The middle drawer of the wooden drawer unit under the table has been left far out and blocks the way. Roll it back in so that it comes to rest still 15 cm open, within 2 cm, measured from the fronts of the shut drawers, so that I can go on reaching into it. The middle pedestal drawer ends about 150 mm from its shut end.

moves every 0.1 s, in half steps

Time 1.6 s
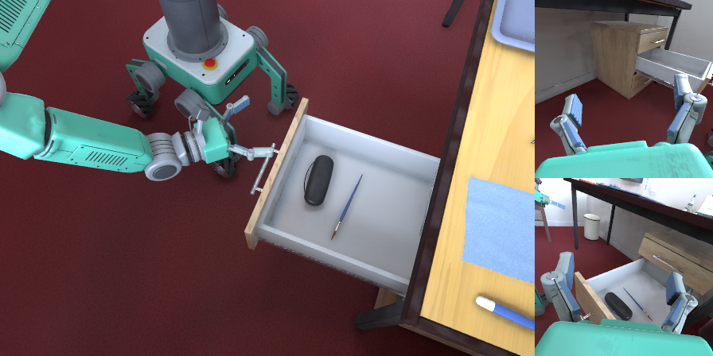C567 R495675355592507538539497408116e393602326 L594691509535512407411474463116e559605585

hold
hold
hold
hold
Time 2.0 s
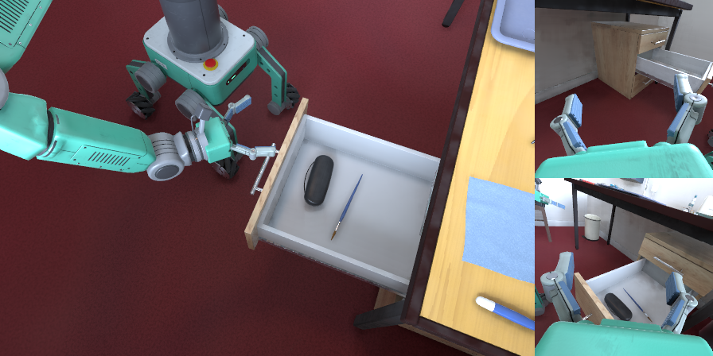C567 R495674355592507539539497408116e395602325 L594691509535511407411474463116e559605585

hold
R496508499499504506471
R492522501500506514460
R486540502501510522460
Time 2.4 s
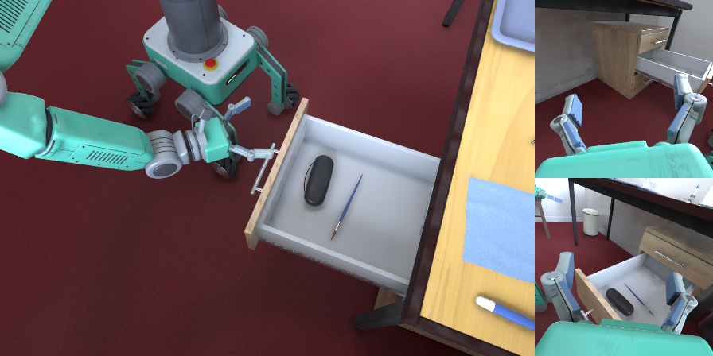C567 R494678355592513536536499407116e394602325 L594691509535511407411474463116e559605585

R484554500502516531460
R480566501502518534460
R480570501501518536460
R479574503501516536460e523504497
